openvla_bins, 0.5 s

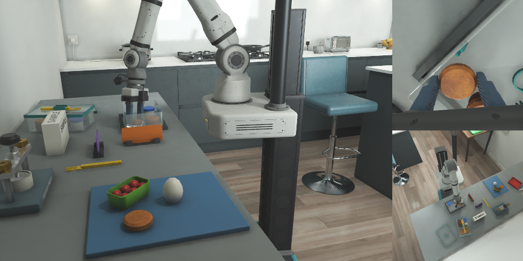R -231 -38 1244, -5 99 16, 41 -12 90, 55. Base. Camera 383, -2 -95 -32

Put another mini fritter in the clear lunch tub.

128 133 129 128 128 128 124 128 128 128
